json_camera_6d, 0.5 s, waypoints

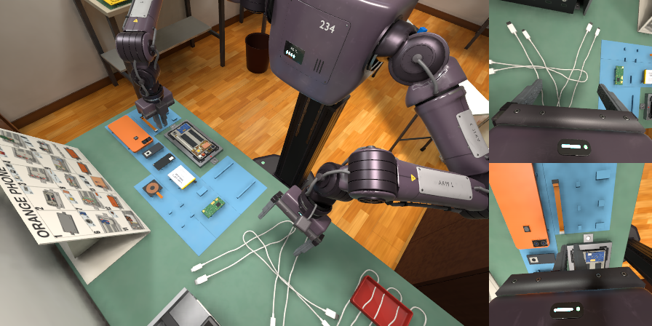R -292 -140 873, -6 56 83, 68 -59 44, 12. L 88 170 608, -43 64 63, -69 -69 23, 110. Base. Camera 719, 6 -55 -83
{"right": {"position": [-0.292, -0.140, 0.873], "rotation": [-0.732, -0.591, 0.340, 0.678, -0.586, 0.443], "gripper": 0.012}, "left": {"position": [0.088, 0.170, 0.608], "rotation": [-0.585, 0.336, -0.738, -0.687, -0.690, 0.230], "gripper": 0.110}, "base": [0.000, 0.000, 0.000]}

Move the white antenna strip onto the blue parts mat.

{"right": {"position": [-0.214, -0.086, 0.855], "rotation": [-0.736, -0.585, 0.341, 0.674, -0.589, 0.446], "gripper": 0.012}, "left": {"position": [0.089, 0.170, 0.607], "rotation": [-0.587, 0.336, -0.737, -0.686, -0.690, 0.232], "gripper": 0.110}, "base": [0.000, 0.000, 0.000]}
